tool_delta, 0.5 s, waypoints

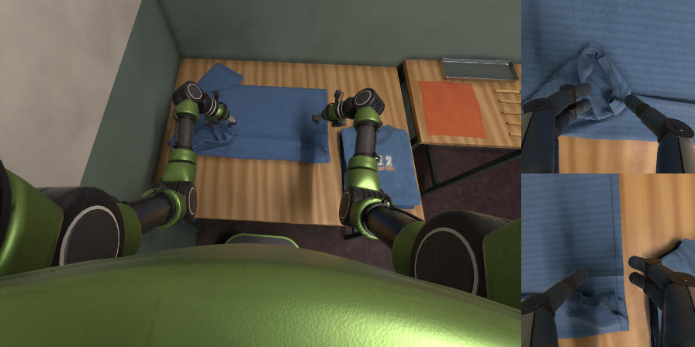R 267 826 527, 2 95 30, 100 0 -6, 53, tips 0 -36 145, 12 34 146, -12 34 147. L -157 835 519, 1 99 17, 100 0 -5, 42, tips 0 30 145, 12 -29 147, -12 -29 147. Base. Camera 913, 0 94 35, 100 0 0

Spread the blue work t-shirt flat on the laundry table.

R500500500t500499500i500500500m500501500 L476512531500492500501t500500500i500500500m500500500 B500500500
